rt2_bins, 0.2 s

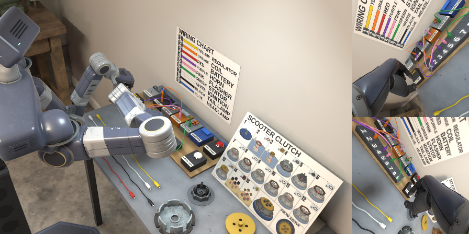R 453 -141 172, 0 -32 -95, 98 18 -6, 7, tips 15 31 124, 15 63 126, 6 44 75, -10 40 66, -21 40 59. L 490 166 179, 1 33 -94, -100 6 1, 7, tips 15 -31 124, 15 -63 126, 6 -44 74, -10 -40 66, -21 -39 60. Base. Camera -101 -1022 1114, 46 62 -63, 82 -57 4

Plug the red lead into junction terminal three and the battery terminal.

0 105 112 120 106 124 123 234 128 128 128 128 128 128 128 128 128 128 128 128 128 128 128 96 145 119 149 126 131 235 128 128 128 128 128 128 128 128 128 128 128 128 128 128 128 128 128 128
